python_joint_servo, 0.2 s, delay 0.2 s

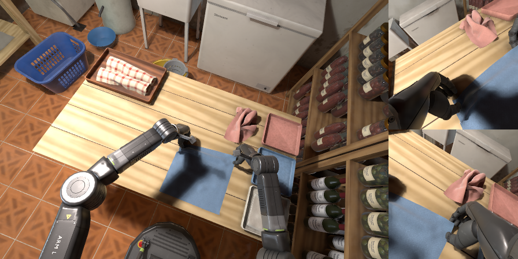R joints 70 13 -55 43 56 -67 23, 665 -121 24, -24 19 -95, 97 8 -23, 23, tips 15 28 124, 21 66 126, 4 65 125, -13 66 122, -27 68 109. L joints 79 21 -84 50 81 -58 29, 648 130 23, -25 -21 -94, -97 9 24, 23, tips 15 -28 124, 21 -66 125, 4 -66 125, -13 -66 122, -28 -68 109. Torso joints 330. Base. Camera 378 65 858, 39 5 -92, 34 -93 9
right.servo_j([1.220, 0.226, -0.958, 0.745, 0.985, -1.174, 0.394])
right.gripper.move(0.023)
right.move_thumb(0.015, 0.028, 0.124)
right.move_index(0.021, 0.066, 0.126)
right.move_middle(0.004, 0.065, 0.125)
right.move_ring(-0.013, 0.066, 0.122)
right.move_little(-0.027, 0.068, 0.109)
left.servo_j([1.374, 0.368, -1.465, 0.873, 1.410, -1.006, 0.510])
left.gripper.move(0.023)
left.move_thumb(0.015, -0.028, 0.124)
left.move_index(0.021, -0.066, 0.125)
left.move_middle(0.004, -0.066, 0.125)
left.move_ring(-0.013, -0.066, 0.122)
left.move_little(-0.028, -0.068, 0.109)
torso.move(0.330)
base.move(0.000, 0.000, 0.000)

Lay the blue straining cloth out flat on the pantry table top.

right.servo_j([1.211, 0.227, -0.979, 0.763, 0.923, -1.094, 0.402])
right.gripper.move(0.022)
right.move_index(0.021, 0.065, 0.126)
right.move_ring(-0.013, 0.065, 0.122)
left.servo_j([1.380, 0.348, -1.488, 0.854, 1.338, -0.950, 0.508])
left.gripper.move(0.022)
left.move_middle(0.004, -0.066, 0.126)
left.move_ring(-0.013, -0.066, 0.121)
left.move_little(-0.028, -0.068, 0.110)
